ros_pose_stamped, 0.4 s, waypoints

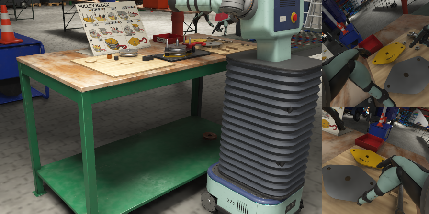R 501 -226 931, 0 50 -87, 100 -1 0, 60, tips 13 -10 103, 13 89 104, 5 36 62. L 502 -86 984, 0 -29 -96, -100 1 0, 81, tips 13 29 91, 18 -107 93, 4 -107 93. Base. Camera -867 1478 1248, 70 -62 -35, -66 -75 1
right_pose: {position: {x: 0.5006, y: -0.2260, z: 0.9310}, orientation: {x: -0.685, y: -0.680, z: -0.185, w: 0.182}}
right_gripper: {position: 0.0605}
right_thumb: {thumb_x: 0.0131, thumb_y: -0.0104, thumb_z: 0.1033}
right_index: {index_x: 0.0128, index_y: 0.0891, index_z: 0.1038}
right_middle: {middle_x: 0.0051, middle_y: 0.0362, middle_z: 0.0623}
left_pose: {position: {x: 0.5016, y: -0.0861, z: 0.9840}, orientation: {x: 0.697, y: -0.702, z: 0.104, w: 0.106}}
left_gripper: {position: 0.0806}
left_thumb: {thumb_x: 0.0131, thumb_y: 0.0289, thumb_z: 0.0911}
left_index: {index_x: 0.0178, index_y: -0.1069, index_z: 0.0927}
left_middle: {middle_x: 0.0036, middle_y: -0.1075, middle_z: 0.0934}
base: {forward: 0.0000, left: 0.0000, turn_left: 0.000}

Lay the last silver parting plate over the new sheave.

right_pose: {position: {x: 0.4996, y: -0.2216, z: 0.9328}, orientation: {x: -0.686, y: -0.681, z: -0.184, w: 0.180}}
right_gripper: {position: 0.0600}
right_thumb: {thumb_x: 0.0132, thumb_y: -0.0104, thumb_z: 0.1033}
right_index: {index_x: 0.0128, index_y: 0.0893, index_z: 0.1039}
right_middle: {middle_x: 0.0051, middle_y: 0.0362, middle_z: 0.0624}
left_pose: {position: {x: 0.5004, y: -0.0818, z: 0.9850}, orientation: {x: 0.696, y: -0.702, z: 0.106, w: 0.107}}
left_thumb: {thumb_x: 0.0131, thumb_y: 0.0288, thumb_z: 0.0911}
left_index: {index_x: 0.0176, index_y: -0.1065, index_z: 0.0928}
left_middle: {middle_x: 0.0037, middle_y: -0.1071, middle_z: 0.0937}
base: {forward: -0.0003, left: 0.0008, turn_left: 0.000}
